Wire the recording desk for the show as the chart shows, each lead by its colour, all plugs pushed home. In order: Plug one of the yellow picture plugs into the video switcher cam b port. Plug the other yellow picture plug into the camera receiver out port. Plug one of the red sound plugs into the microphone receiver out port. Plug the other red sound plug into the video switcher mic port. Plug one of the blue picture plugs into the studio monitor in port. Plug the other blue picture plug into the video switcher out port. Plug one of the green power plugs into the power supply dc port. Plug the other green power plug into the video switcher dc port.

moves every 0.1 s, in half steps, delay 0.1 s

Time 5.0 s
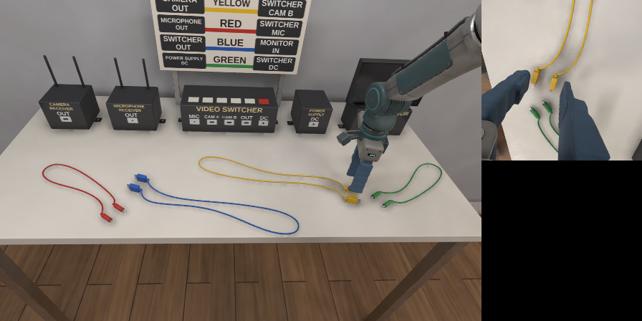C543 R590649396500600500521500598054e599515331

R499500485508502500500
R500500482511502499494
R501502480511502497500
R499502479514504495494
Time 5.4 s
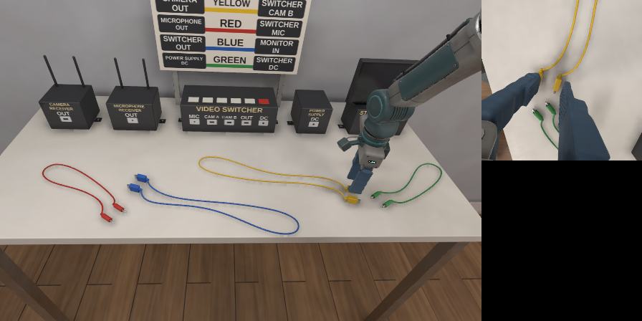C543 R589650393501600507522493597038e598512329

R499502477516504496500
R500504475515504498500
R500502475511504499500
R498502475509502498500
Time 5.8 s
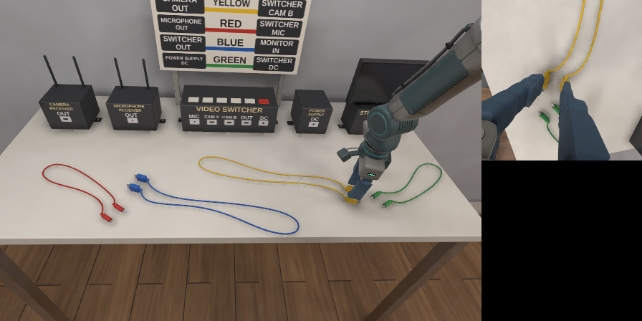C543 R589651388504598517524482595032e596508326

R498506477
R499510479
R502514484
R502518490
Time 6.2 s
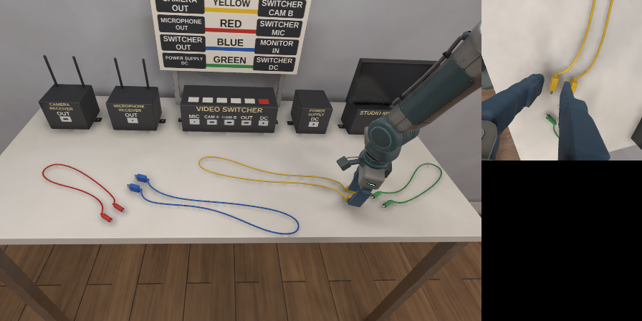C543 R589653385505598520525479595032e595507325

R501516494
R501514496
R501508496
R500506498
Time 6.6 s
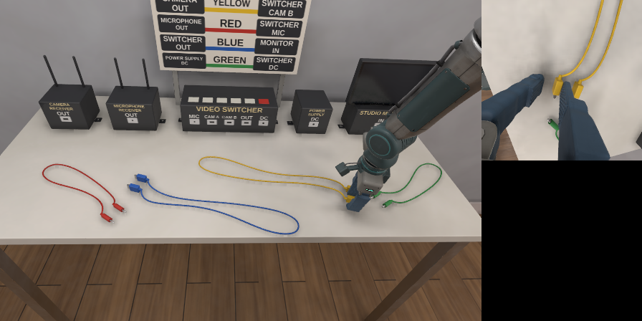C543 R589657384505598520525480595032e594509327

R500504498
hold
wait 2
R501496496
R501496494
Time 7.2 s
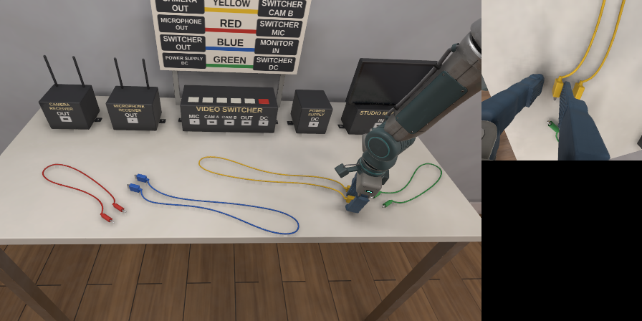C543 R589658384505598520525480595032e594510327

R502494492
R500494492
R500492492
R498492491
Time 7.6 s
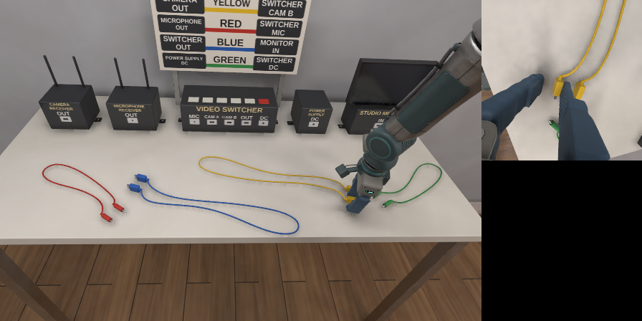C543 R589658383505598520525480595032e594510327

R500492492
R500492492
R500494490
R499494489
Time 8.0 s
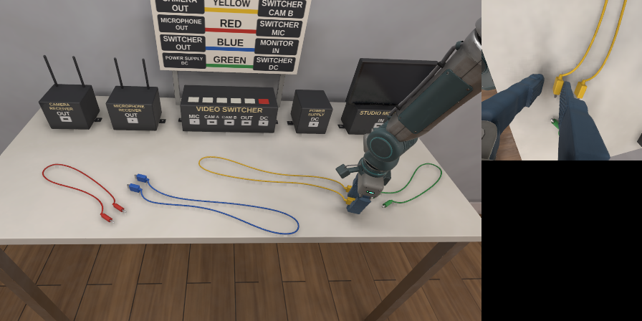C543 R588656381505598520525480595032e594508326

R498496491
R498496491
R500496492
R500496492
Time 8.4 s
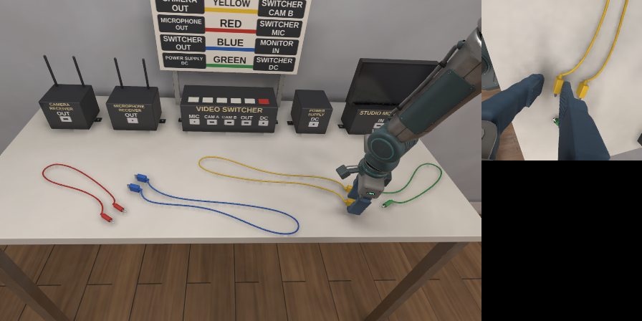C543 R588656380505598520525480595032e594508325

hold
hold
hold
hold
R500494498
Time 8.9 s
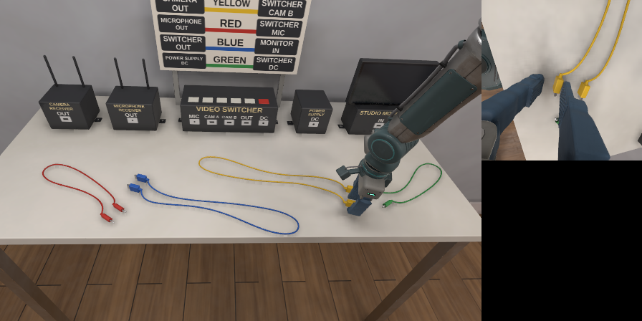C543 R588656379505598520525480595032e594507325

R500492498
R501490496
R501492494
R500494492
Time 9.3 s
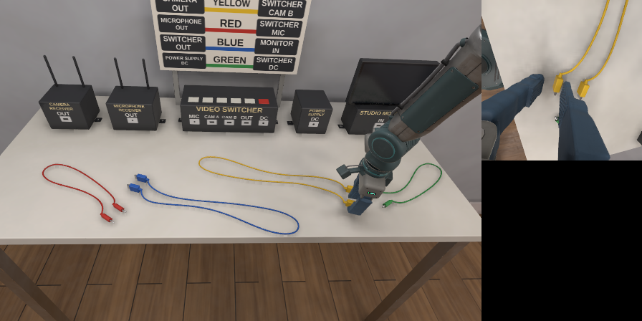C543 R588655379505598520525480595032e594507324

R499496489
R497498489
R499500489
hold
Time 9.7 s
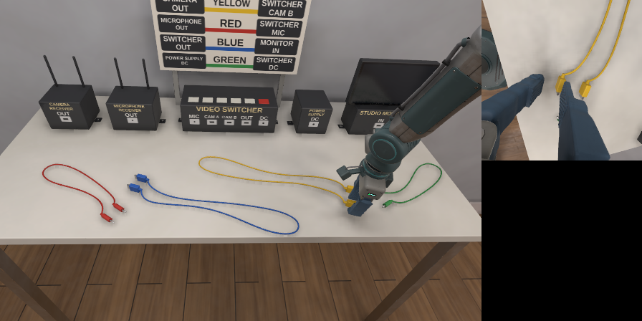C543 R587654378505598520525480595032e593506323

hold
hold
R500500498
hold
R503500497
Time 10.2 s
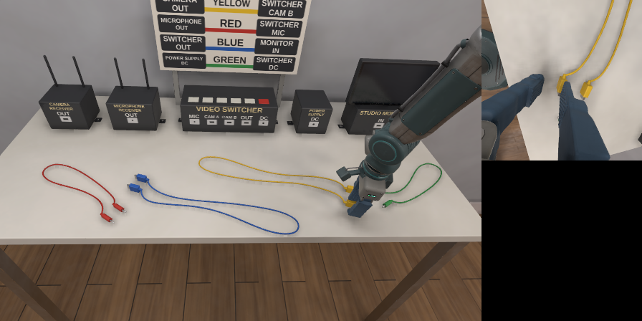C543 R587655377505598520525480595032e593506324

hold
R501500496
hold
hold
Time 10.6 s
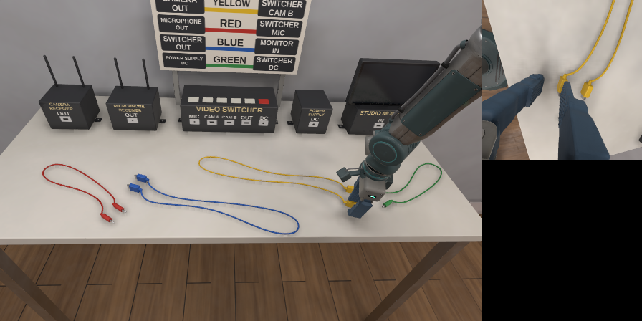C543 R587655377505598520525480595032e593506324

R500498498
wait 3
R503500497
hold
hold
R500498498
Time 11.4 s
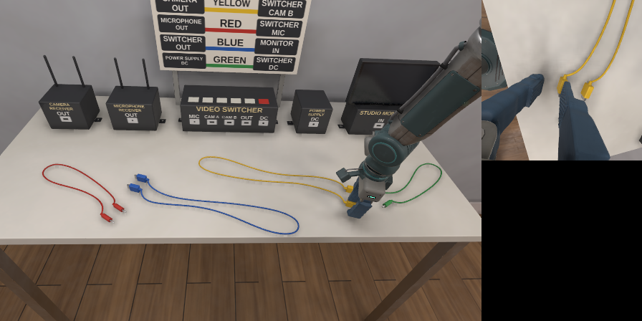C543 R587656377505598520525480595032e593507324

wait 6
R500500498
R499500496
R500500494
R500500492
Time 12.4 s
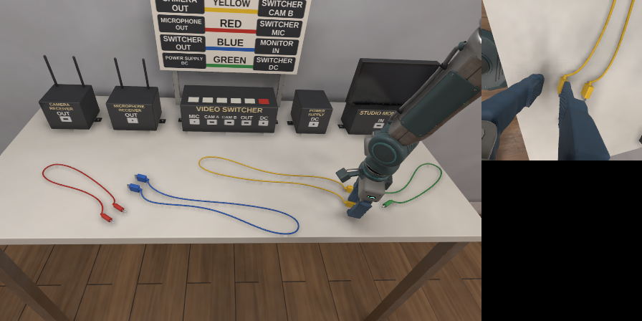C543 R587656377505598520525480595032e593507324

R499500489
R499500489
R499500489
R499500489
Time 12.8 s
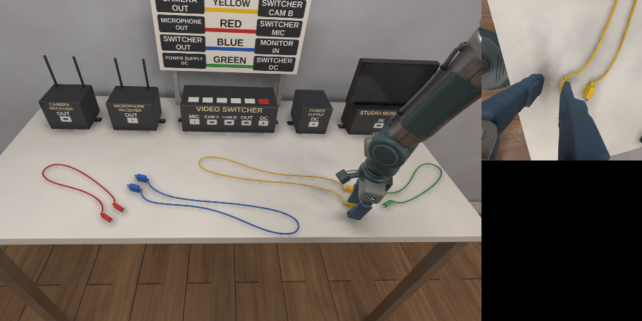C543 R587656376505598520525479595032e593506324

R499500489
R499500489
R499500489
R499502489
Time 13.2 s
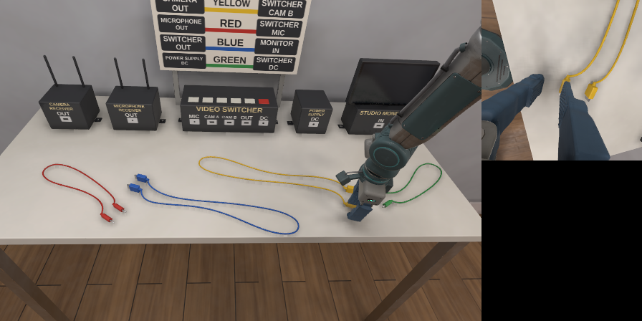C543 R586655374505598520525479595032e592506323

R499502489
R499502489
R500502492
hold
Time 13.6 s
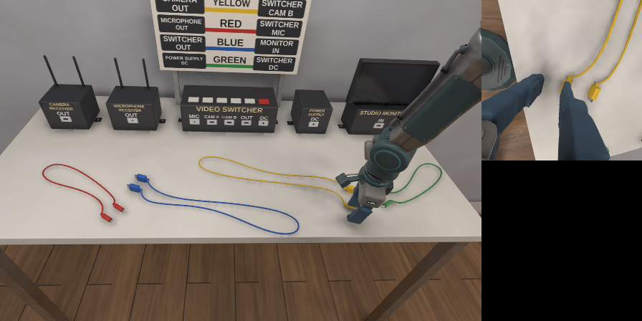C543 R586656373505598520525480595032e592505323

R501502496
hold
hold
hold
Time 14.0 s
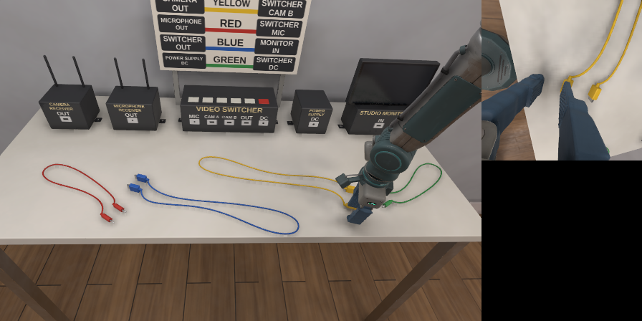C543 R586656373505598520525480595032e592505323

R501500496
R500500494498500501500
R500500492496500501500
R500500492496500501500
R500500492496500501500
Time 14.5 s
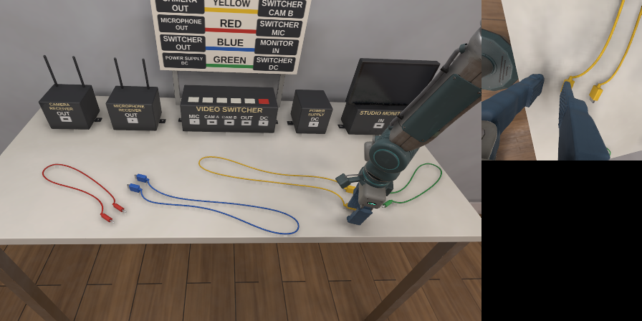C543 R586656372505598518525481595032e592505323

R500500494495500503500
R500500494
R501498494498500501500
R501498494
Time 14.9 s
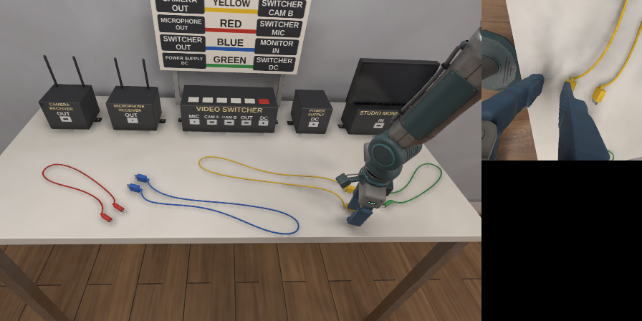C543 R585656371503599515525485596032e592506323

hold
hold
hold
R502498499498500500500
